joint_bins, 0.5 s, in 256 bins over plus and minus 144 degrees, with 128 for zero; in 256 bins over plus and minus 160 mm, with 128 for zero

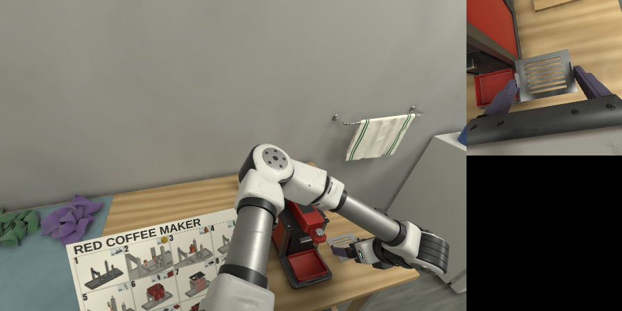R joints 21 102 110 108 111 90 48, 522 -450 98, 57 1 -82, 2 -100 0, 97. Torso joints 670. Base. Camera 256 -21 680, 80 -19 -57, -23 -97 0

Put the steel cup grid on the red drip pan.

120 129 129 148 130 131 116 203 128 128 128 128
